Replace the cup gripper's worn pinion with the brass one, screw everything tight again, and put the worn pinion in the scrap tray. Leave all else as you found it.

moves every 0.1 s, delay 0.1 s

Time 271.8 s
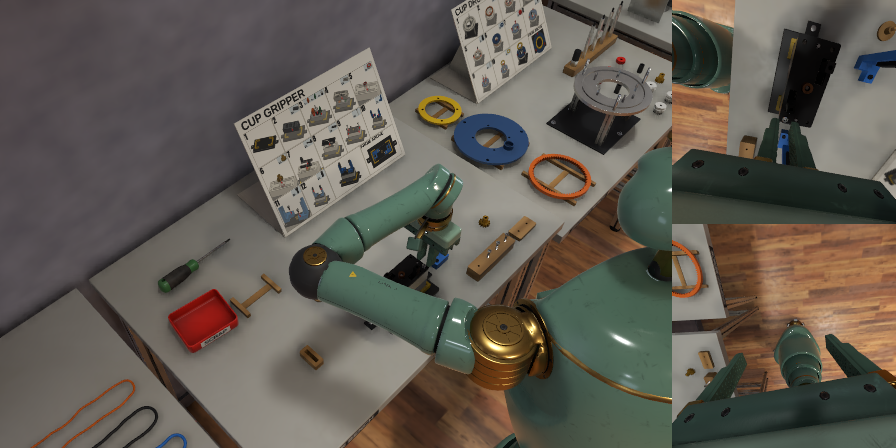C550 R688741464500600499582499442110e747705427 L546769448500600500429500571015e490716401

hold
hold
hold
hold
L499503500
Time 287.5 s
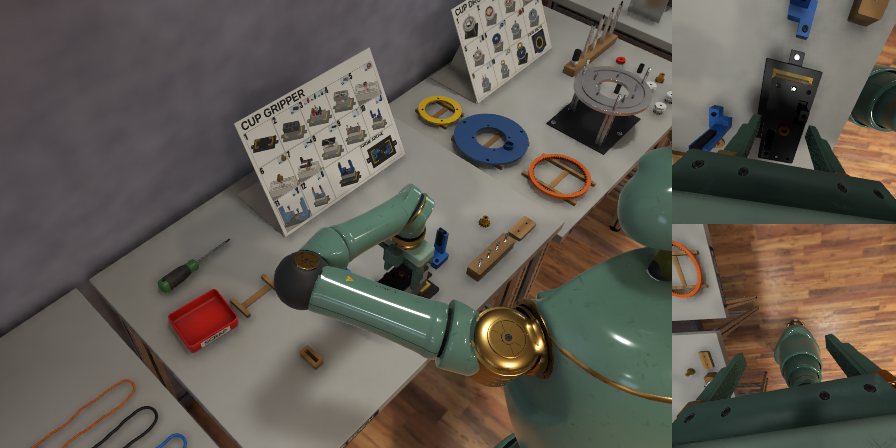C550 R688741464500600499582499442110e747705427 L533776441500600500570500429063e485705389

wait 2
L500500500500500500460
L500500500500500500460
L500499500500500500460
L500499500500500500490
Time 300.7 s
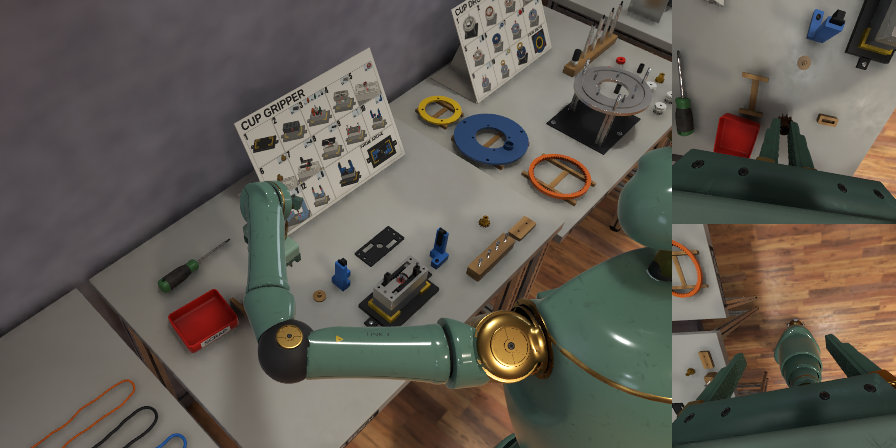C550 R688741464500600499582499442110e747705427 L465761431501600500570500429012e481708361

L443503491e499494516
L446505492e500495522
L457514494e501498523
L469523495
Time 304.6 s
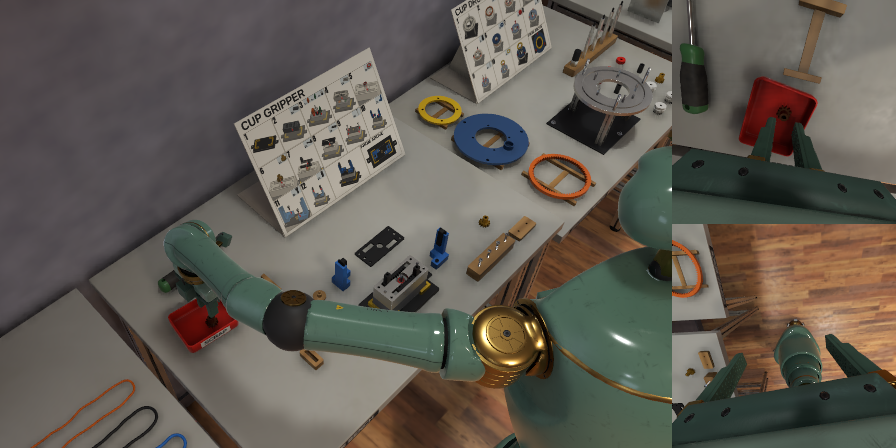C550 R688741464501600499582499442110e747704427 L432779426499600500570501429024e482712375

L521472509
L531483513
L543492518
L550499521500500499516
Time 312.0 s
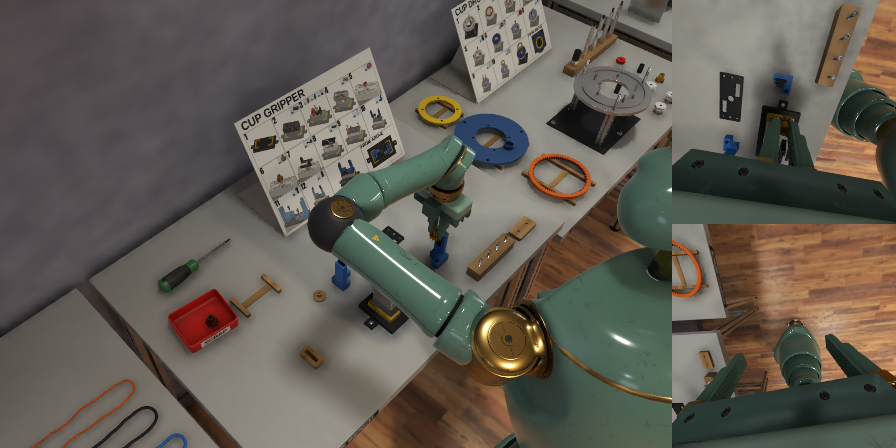C550 R688741464500600499582499442110e747705427 L549761457500600501569501428012e499696411

L461502461499499500500
L465506465499499500500
L478510478
L492513493
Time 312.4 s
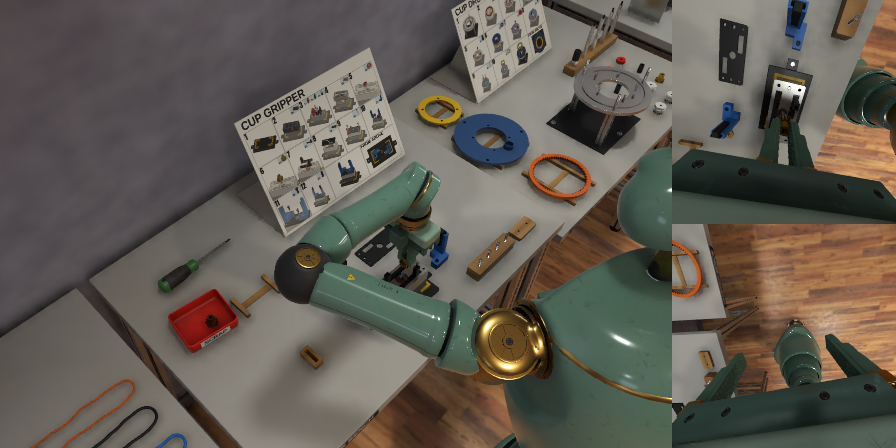C550 R687741464500600499582499442110e747705427 L533763441500600501570500429012e486699389

L499513500
L500509501
L500504500
hold
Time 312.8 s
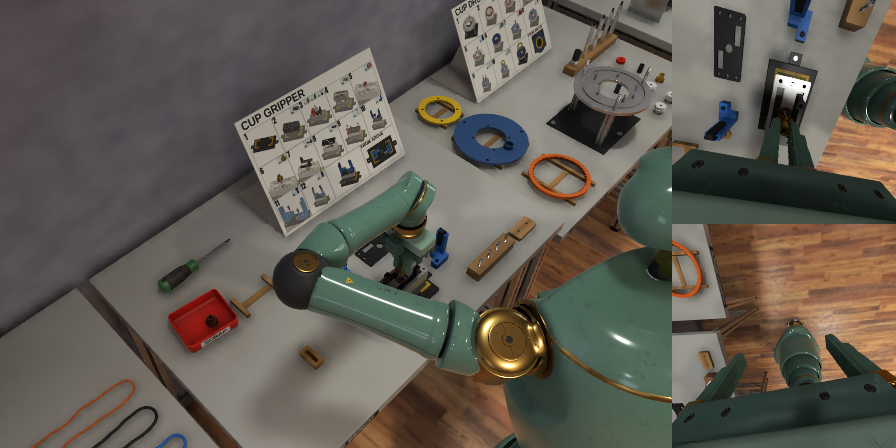C550 R688741464500600499582499442110e747705427 L533767441500600500570500429012e485702388

hold
hold
hold
hold
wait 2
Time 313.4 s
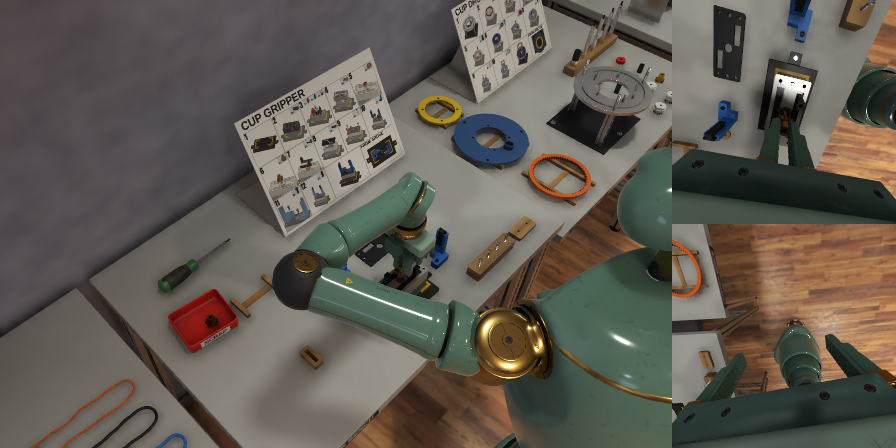C550 R688741464500600499582499442110e747705427 L533767441500600500570500429012e485702388

hold
L500501500500502500500
L501504500499504500500
L501507500499505500500
L501508500499505500500
L501506500500504500500
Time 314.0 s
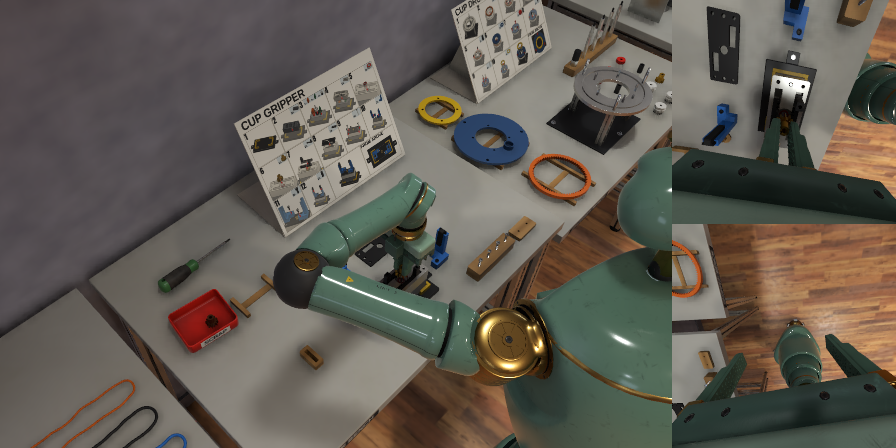C550 R688741464500600499582499442110e747705427 L533769441500600499567499425012e485703389

L500504500
L500502500
hold
hold
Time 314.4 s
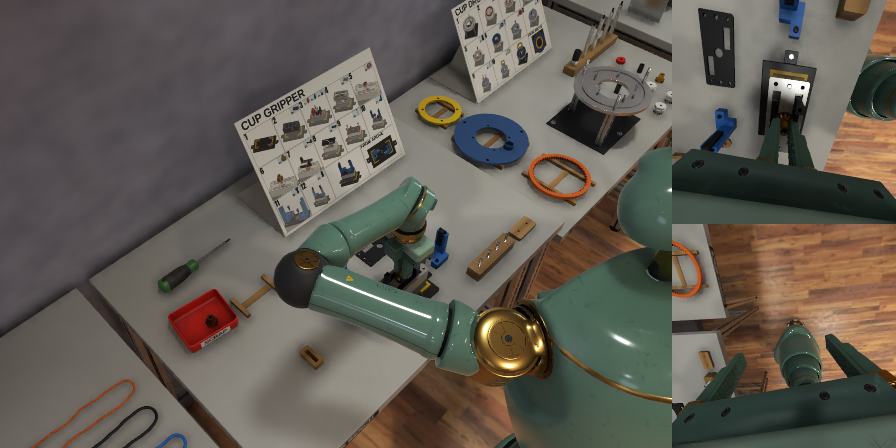C550 R688741464500600499582499442110e747705427 L533772441500600499564499423012e486703389

L500501500
L500504500
L500505500
L500504500
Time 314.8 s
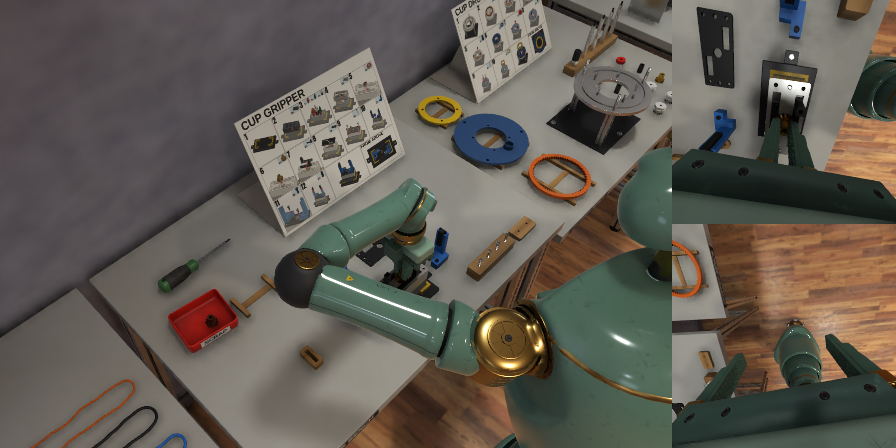C550 R688741464500600499582499442110e747705427 L533773441500600499564499423012e486704390

L501503499
L501501499
hold
hold
L500501500
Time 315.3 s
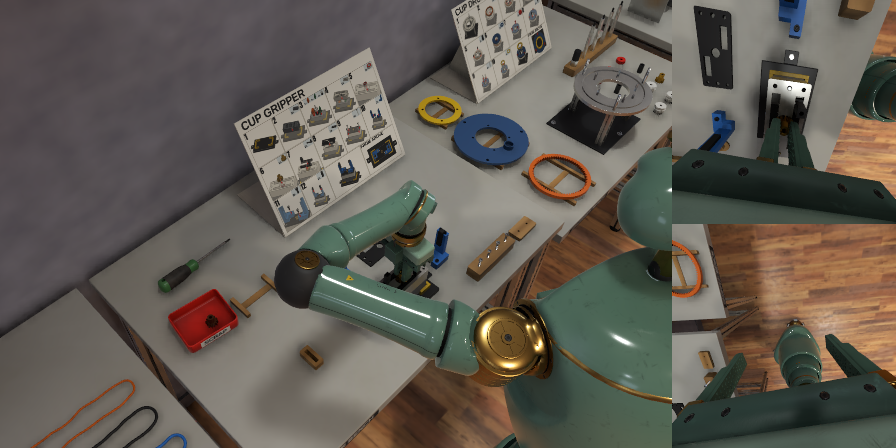C550 R688741464500600499582499442110e747705427 L533774441500600499564499423012e486704390

L500503500500503499500
L500503500500509500500
L500501500500515500500
L500499500500519500500
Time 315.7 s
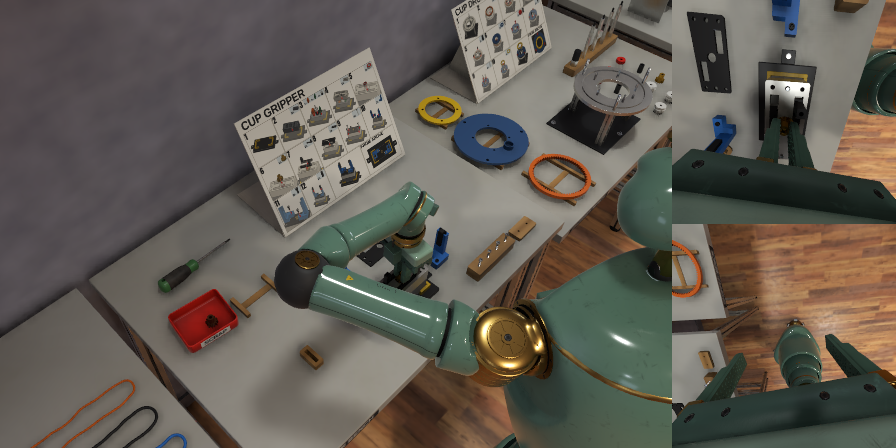C550 R688741464501600499582499442110e747705427 L533775441500600499556499417012e486705390

L500499500500520500500
L500499500500520500500e501494501
L500499500500518500500
L500501500500513500500
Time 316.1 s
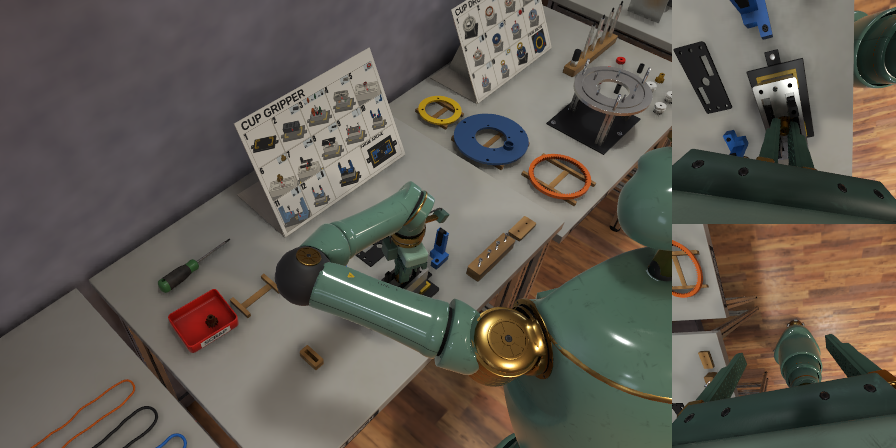C550 R688741464500600499582499442110e747705427 L533775441500600499529499404012e486703391

L500502499500508500500
L500502499500504500500
hold
L500501500500500500500
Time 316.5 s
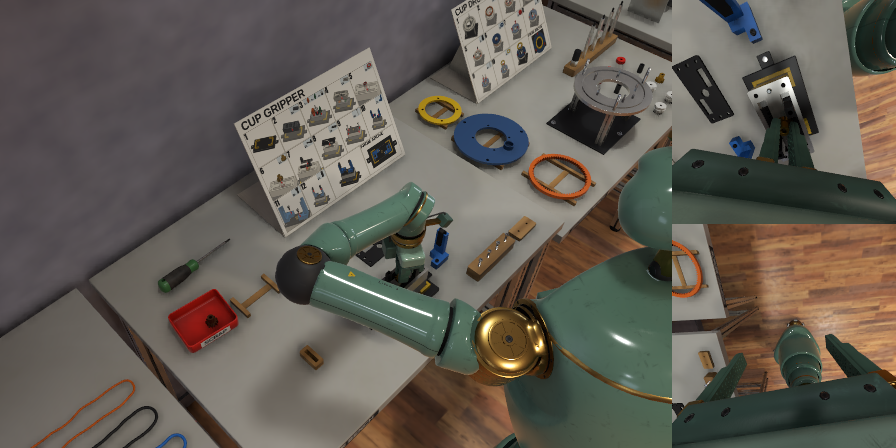C550 R688741464500600499582499442110e747705427 L533775441499600499518499402012e486703391

hold
hold
L500501500500500500514
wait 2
L500500499
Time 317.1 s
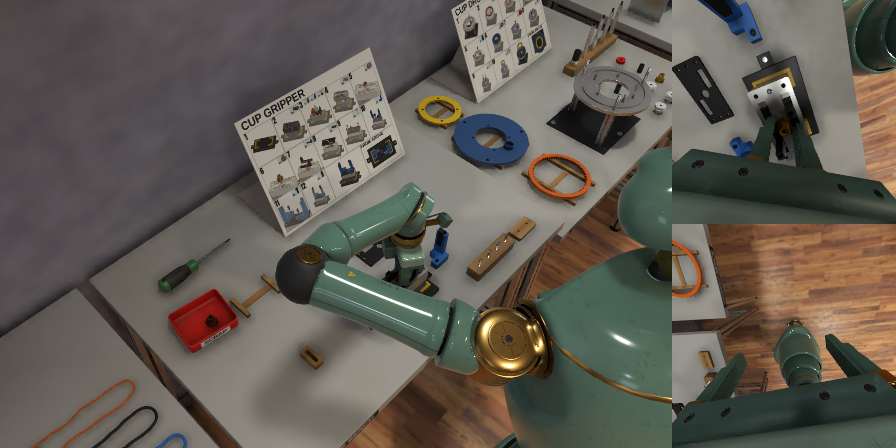C550 R688741464500600499582499442110e747705427 L533776442499600499518499402026e486703391

L500496499
L501490499
L501484499
L500478498
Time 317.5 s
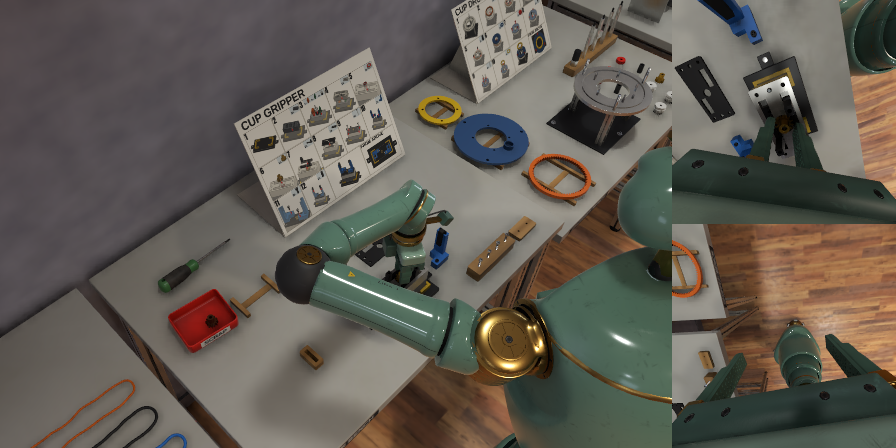C550 R688741464500600499582499442110e747705427 L533773441499600499518499402026e486702390

L497478510500494500500
L492483532500485500500
L488491548500478500500
L486497554501475500500
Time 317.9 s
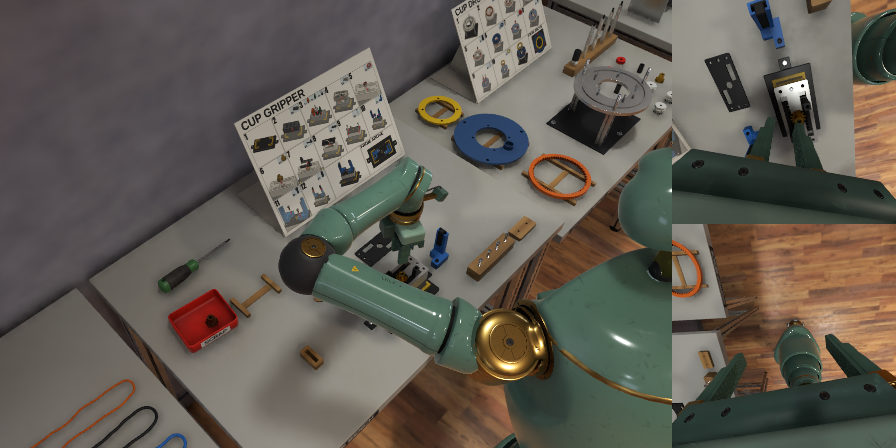C550 R688741464501600499582499442110e747705427 L531765450500600499533499405026e488699393

L485503553501476500540
L487509548501478501540
L490518539502482501540
L494528527502488500500
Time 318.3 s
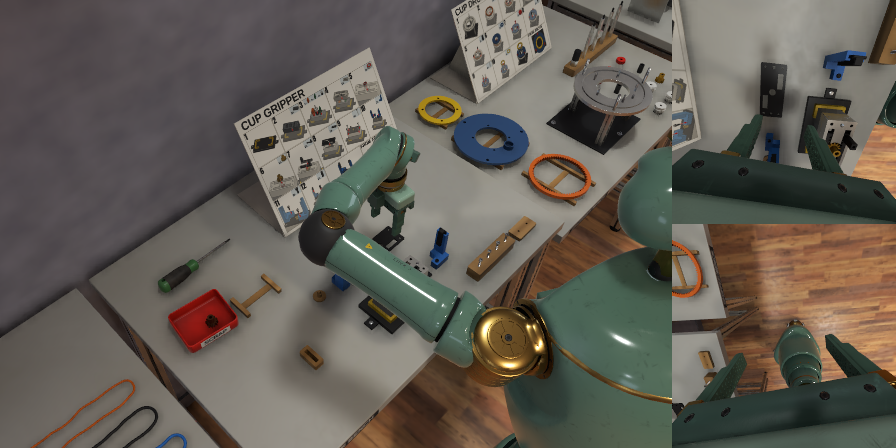C550 R688741464501600499582499442110e747705427 L525767473500600499563499423068e495700407

L496534514501493500500
L497537504
L499533500e501513502
L500524499
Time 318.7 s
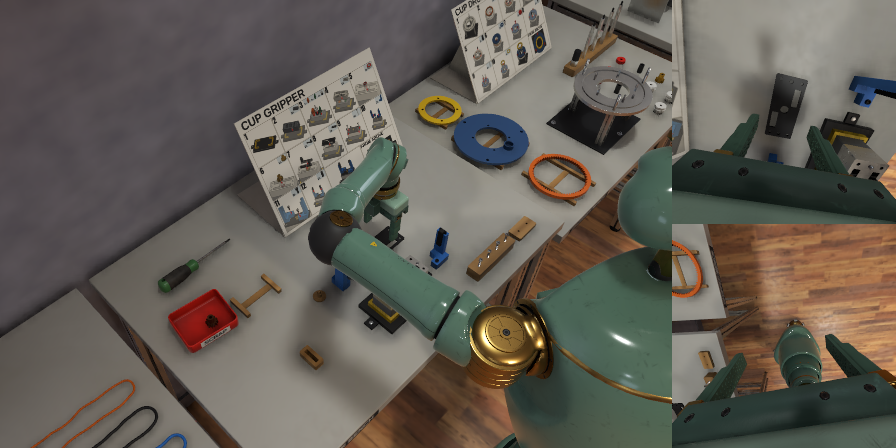C550 R688741464501600499582499442110e747705427 L524782478500600499570499429068e498708413

L500513499
L499505499
hold
hold
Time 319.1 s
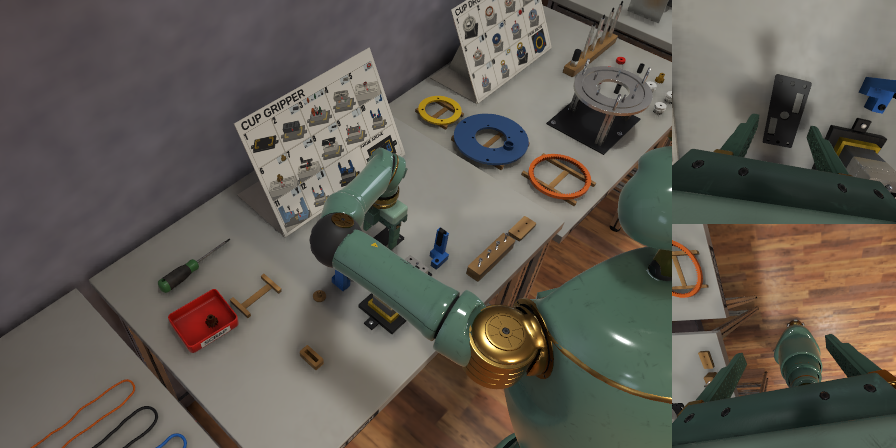C550 R688741464500600499582499442110e747705427 L524787478500600500570500429068e499711414

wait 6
L501502500500500500495
L501506501
L501510501
L501512500500500500505
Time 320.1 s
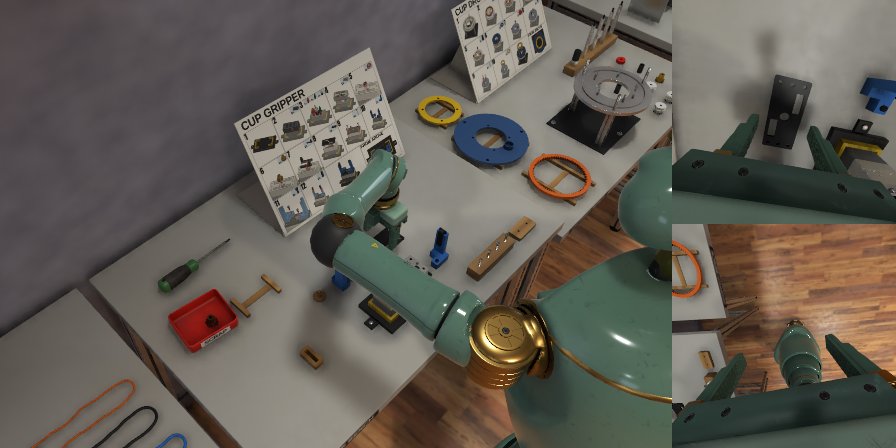C550 R688741464500600499582499442110e747705427 L524789478500600500570500429068e499711414

L502513500
L502513500
L501510500
L500506500
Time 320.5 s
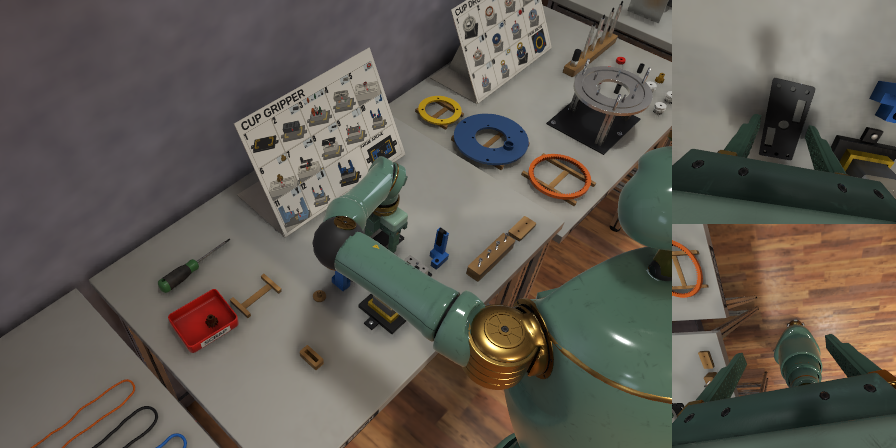C550 R688741464500600499582499442110e747705427 L525794478500600500570500429063e500715416

L500503500
hold
hold
L501500499500500500460
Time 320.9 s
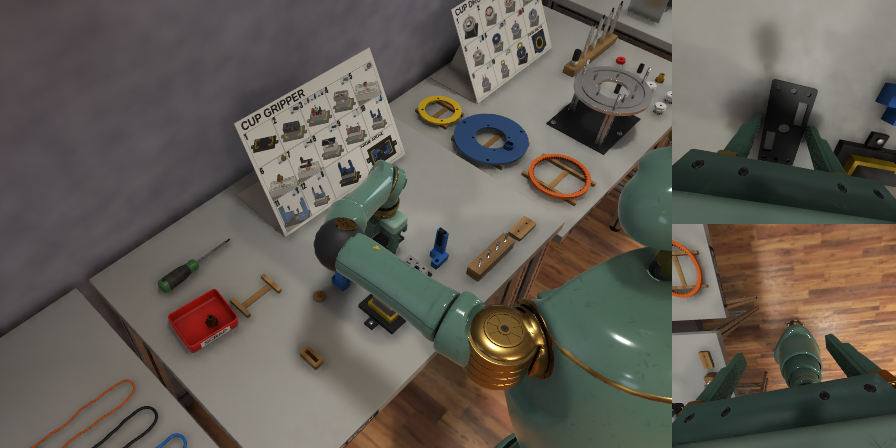C550 R688741464500600499582499442110e747705427 L525796478500600500570500429063e500716416

L501500499500500500460
L500500499500500500460
L500500500500500500490
L500500500500500500490
L500500500500500500490
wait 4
L500494499
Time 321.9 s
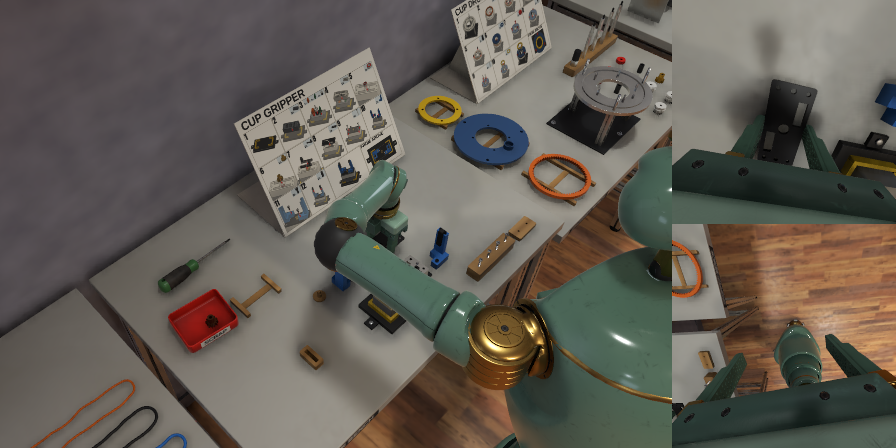C550 R688741464500600499582499442110e747705427 L525796478500600500570500429053e500716416

L500487499
L500477500
L500468500
L500461500
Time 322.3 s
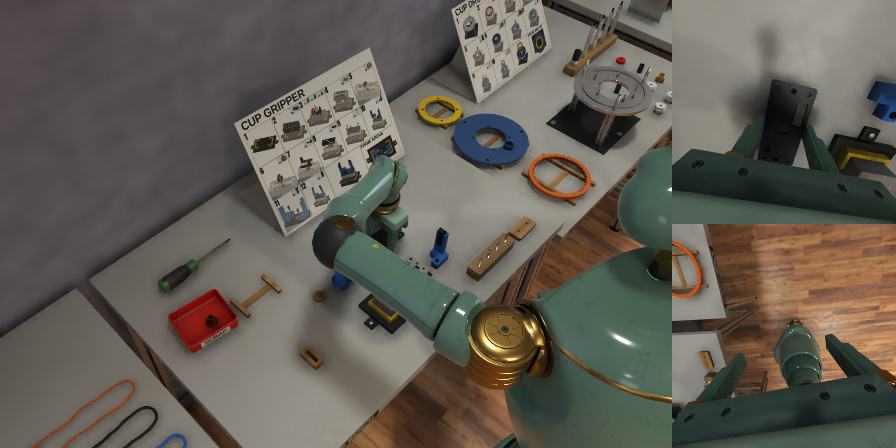C550 R688741464501600499582499442110e747705427 L525791478500600500570500429053e500713415

L500458501
L500460500
L501465496
L505473478
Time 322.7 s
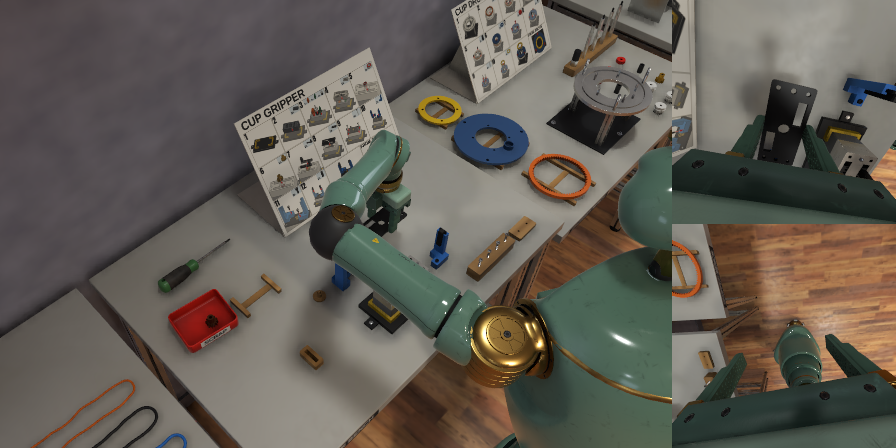C550 R688741464500600499582499442110e747705427 L525773479500600500570500429053e499704413

L509483458
L509491449
L509496446
L510499448
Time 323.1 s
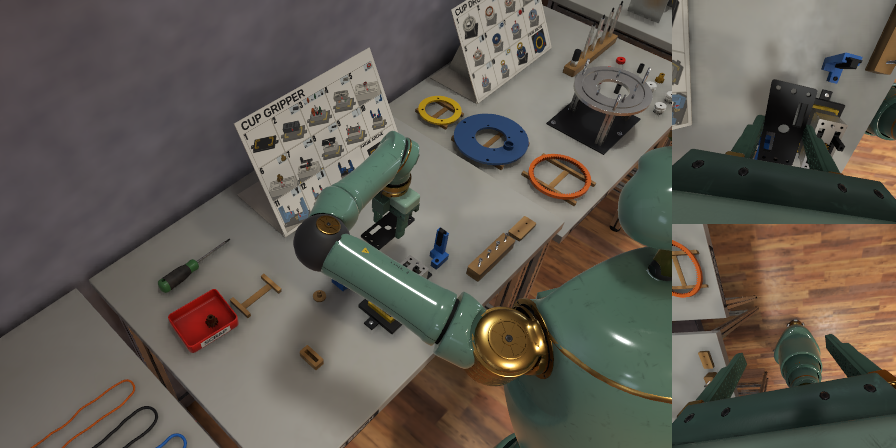C550 R688741464500600499582499442110e747705427 L528765463499600501570501429053e492699402

L510501452
L508504462
L506506473
L503507485
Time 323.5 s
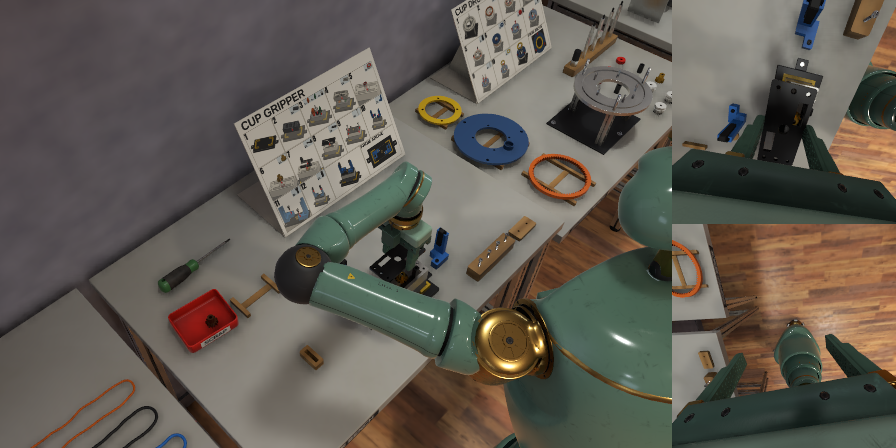C550 R688741464500600499582499442110e747705427 L531765443499600501570501429053e486701388

L501506494
hold
hold
hold
